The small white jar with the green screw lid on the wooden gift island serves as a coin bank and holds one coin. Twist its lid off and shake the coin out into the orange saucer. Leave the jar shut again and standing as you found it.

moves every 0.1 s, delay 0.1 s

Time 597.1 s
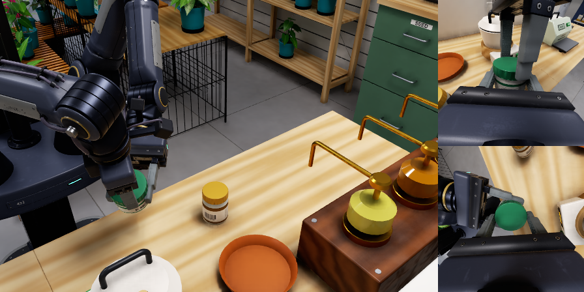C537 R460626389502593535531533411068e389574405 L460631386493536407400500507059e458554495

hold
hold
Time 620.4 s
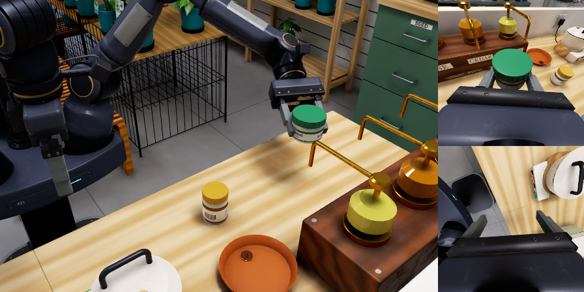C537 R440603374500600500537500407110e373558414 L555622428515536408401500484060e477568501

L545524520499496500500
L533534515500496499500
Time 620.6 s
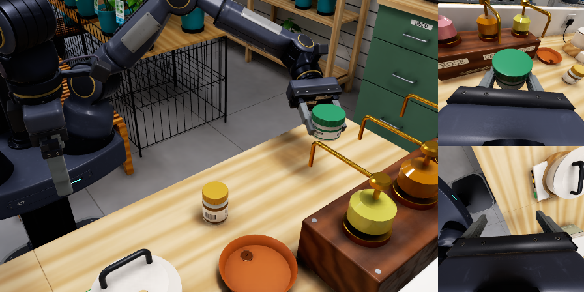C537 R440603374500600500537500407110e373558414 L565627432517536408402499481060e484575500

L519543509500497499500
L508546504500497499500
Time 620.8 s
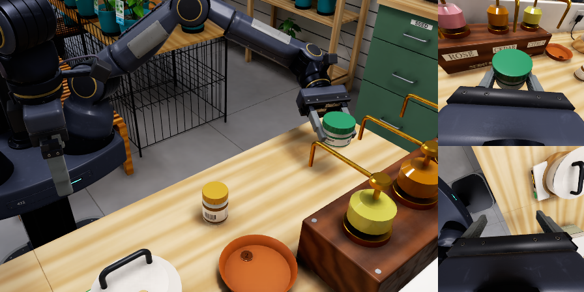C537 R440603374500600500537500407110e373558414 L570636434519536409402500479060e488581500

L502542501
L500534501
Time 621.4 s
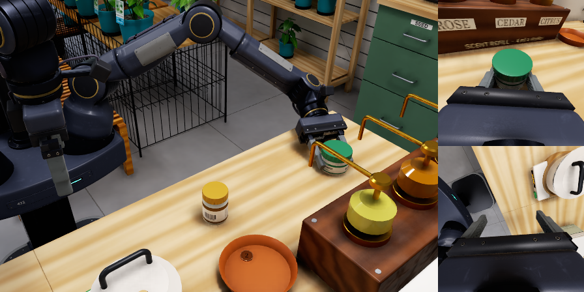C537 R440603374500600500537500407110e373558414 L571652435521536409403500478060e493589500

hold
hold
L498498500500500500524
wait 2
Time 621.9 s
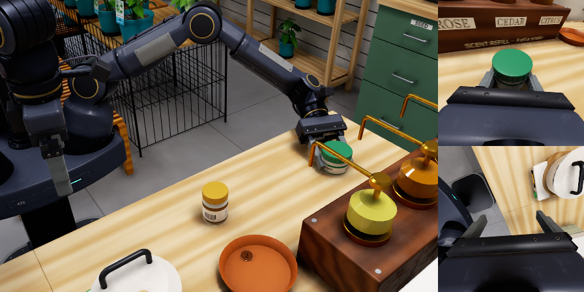C537 R440603374500600500537500407110e373558414 L571652434521536409403500478060e493589500

hold
hold
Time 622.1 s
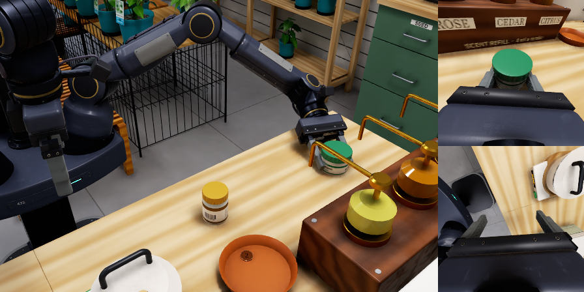C537 R440603374500600500537500407110e373558414 L571652434521536409403500478062e493589500

hold
hold
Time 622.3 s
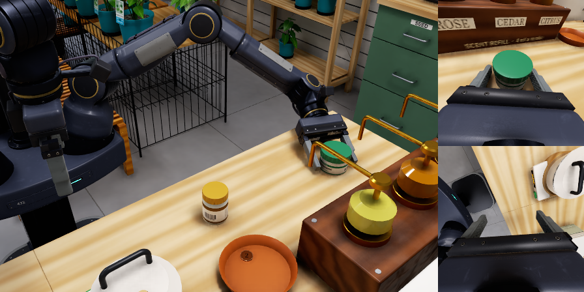C537 R440603374500600500537500407110e373558414 L571652434521536409403500478084e493589500

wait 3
L498496505
L496491514
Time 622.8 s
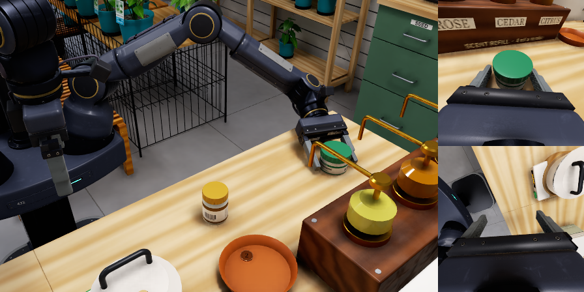C537 R440603374500600500537500407110e373558414 L571652435521536409403500478084e493589500

L494485523
L492481528
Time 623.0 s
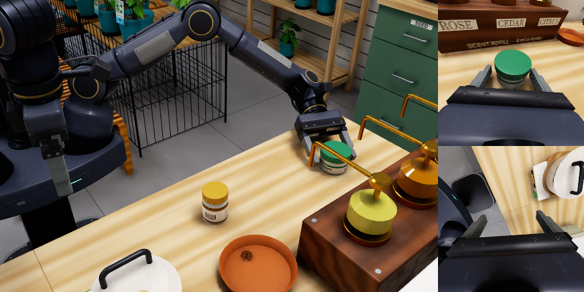C537 R440603374500600500537500407110e373558414 L570649439521536409403500477084e491586502

L492474529
L492466526
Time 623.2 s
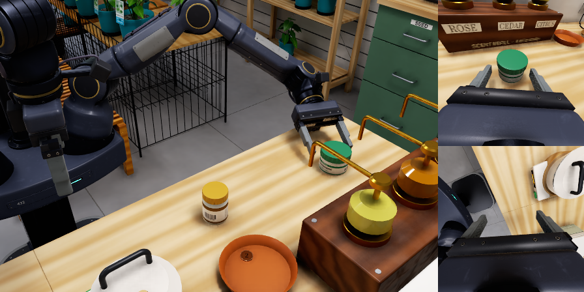C537 R440603374500600500537500407110e373558414 L569644446521536409403500477084e489583505

L494462520500500500526
L495463516
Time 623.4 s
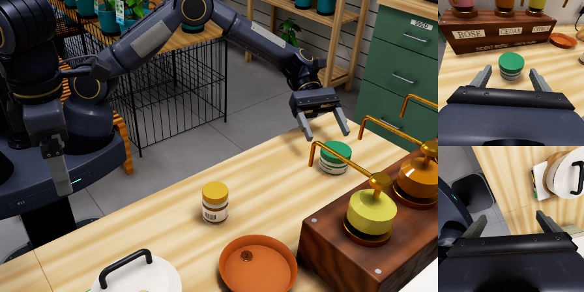C537 R440603374500600500537500407110e373558414 L568639449521536409403500477084e487580506

L496473511
L497486505
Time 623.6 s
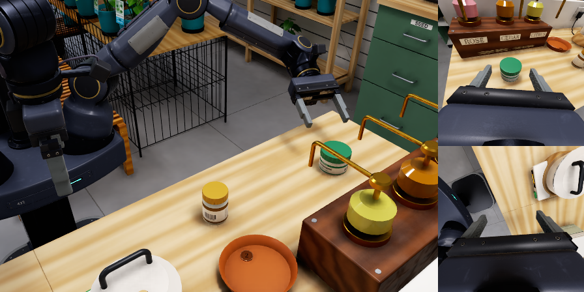C537 R440603374500600500537500407110e373558414 L567631453521536409403500477091e483576508

hold
hold
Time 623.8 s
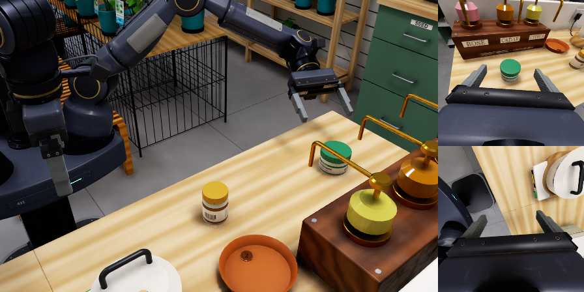C537 R440603374500600500537500407110e373558414 L567630453521536409403500477110e483575508

hold
L499498500
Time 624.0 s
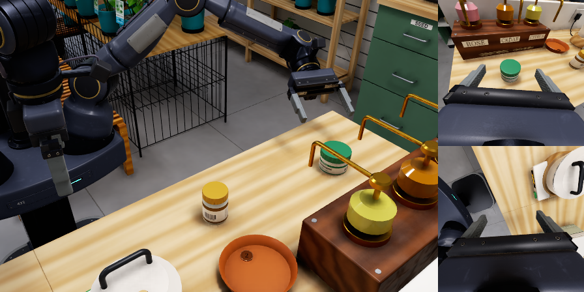C537 R440603374500600500537500407110e373558414 L567630453521536409403500477110e483575508

hold
hold
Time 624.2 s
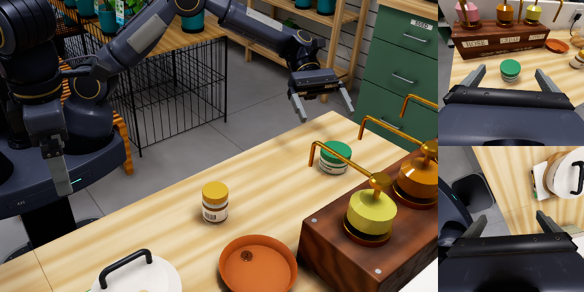C537 R440603374500600500537500407110e373558414 L567630453521536409403500477110e483575508

hold
hold
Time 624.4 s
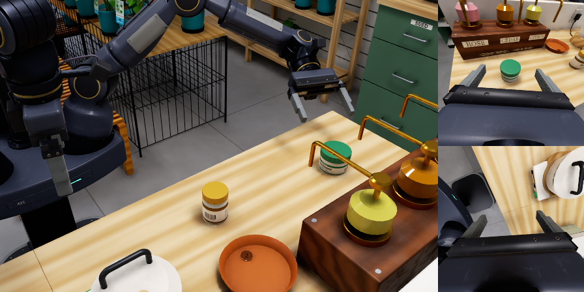C537 R440603374500600500537500407110e373558414 L567630453521536409403500477110e483575508

hold
hold
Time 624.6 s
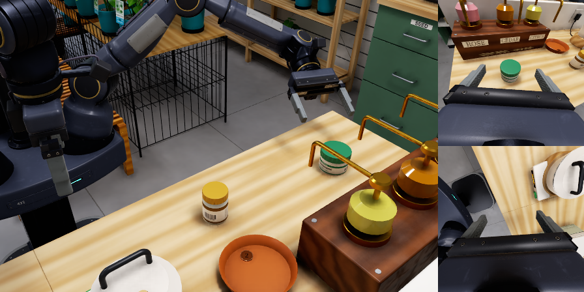C537 R440603374500600500537500407110e373558414 L567630453521536409403500477110e483575508

done
